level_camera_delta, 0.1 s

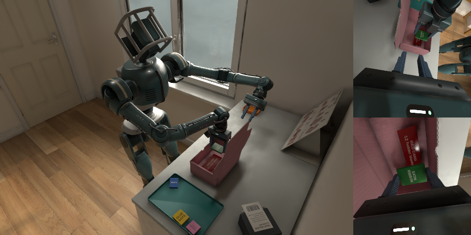R 184 821 855, -1 100 -1, -77 1 64, 67. L 341 706 950, -51 71 -49, -77 -12 63, 30. Base. Camera 920, -2 59 81, 100 4 0

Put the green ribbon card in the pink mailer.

R500541500500500500490 L500500500 B500500500
